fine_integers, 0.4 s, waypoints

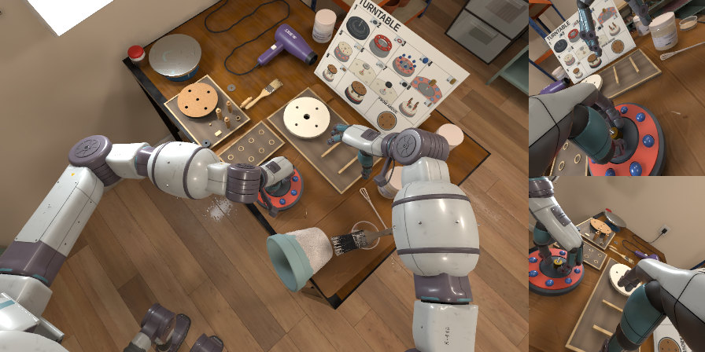R 899 -215 904, 1 0 -100, 38 92 0, 119, tips 21 -14 151, 30 130 153, 6 130 154. L 753 -61 805, 0 0 -100, -98 18 0, 22, tips 22 -38 152, 33 -79 154, 9 -81 154. Base. Camera 481 -184 1695, 29 18 -94, 51 -86 -1
89939,-21476,90356,6074,30763,-15,11900,2107,-1396,15134,2990,12999,15335,607,13039,15412,75334,-6080,80491,20052,-24167,-51,2173,2179,-3779,15222,3343,-7892,15377,901,-8093,15366,0,0,0

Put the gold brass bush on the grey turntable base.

89944,-21478,90346,6074,30764,-15,11900,2186,-1400,15153,2990,13021,15383,605,13018,15414,75419,-6016,80947,20057,-24170,-46,3101,2152,-3007,15425,3385,-8366,15519,904,-8364,15496,1,9,1
